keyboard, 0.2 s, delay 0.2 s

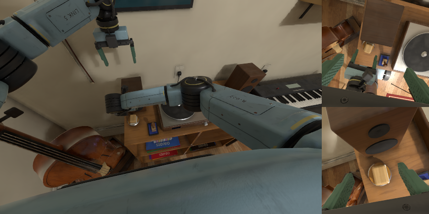R -186 507 356, -5 87 50, 100 0 9, 80. L -178 264 441, 0 100 0, 98 0 19, 110. Camera 672, 0 81 59, 100 0 0

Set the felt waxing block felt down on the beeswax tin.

-
